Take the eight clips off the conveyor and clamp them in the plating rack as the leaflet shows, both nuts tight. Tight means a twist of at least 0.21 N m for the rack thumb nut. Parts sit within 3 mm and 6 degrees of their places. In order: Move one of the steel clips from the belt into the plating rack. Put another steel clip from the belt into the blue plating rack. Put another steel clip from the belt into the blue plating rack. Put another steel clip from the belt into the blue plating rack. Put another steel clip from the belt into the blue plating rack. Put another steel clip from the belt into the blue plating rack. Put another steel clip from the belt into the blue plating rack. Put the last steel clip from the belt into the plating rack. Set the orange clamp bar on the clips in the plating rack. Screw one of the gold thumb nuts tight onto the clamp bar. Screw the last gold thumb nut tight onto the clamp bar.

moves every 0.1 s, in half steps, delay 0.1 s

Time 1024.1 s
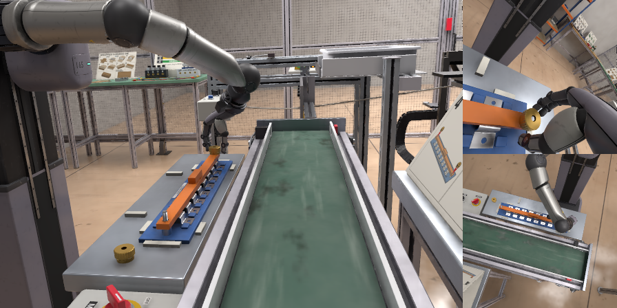C515 R487561498500600500427500568038t513515605i520564606m506566605r492534554e452485447

R490498493499462498500r500500501
R490498493500460500500
R492498494500472500500
hold
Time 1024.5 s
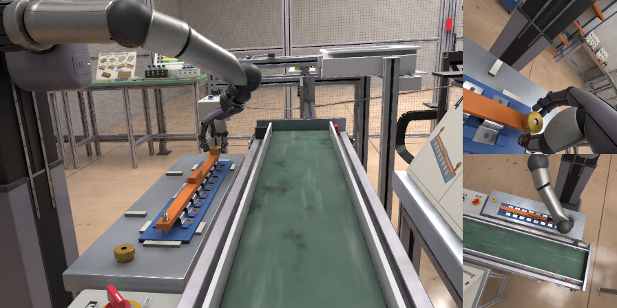C515 R486561497500600500415500553036t513515605i520564606m506564605r492534555e452486450

hold
hold
hold
hold
R500498506
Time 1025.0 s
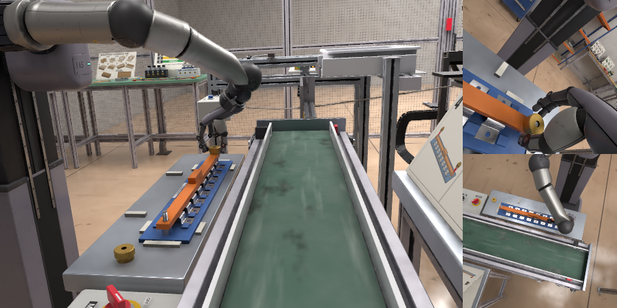C515 R485561496500600500412500547036t513515605i520564606m506564605r492534555e453486450

R502498508
hold
hold
hold
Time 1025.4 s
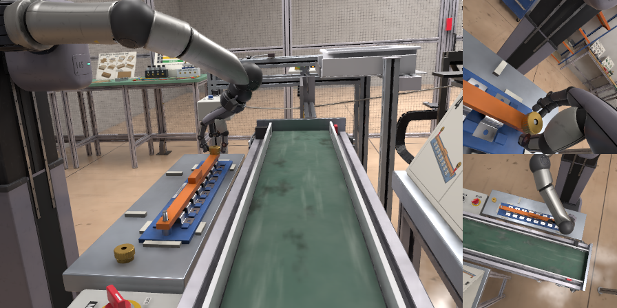C515 R486561497500600500412500547036t513515605i520564606m506564605r492534555e453486451

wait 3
R498500501
hold
hold
Rt499506500i500494500m500495500
hold
Ri500494500m500495500
Rt500506500i500494500m500495500
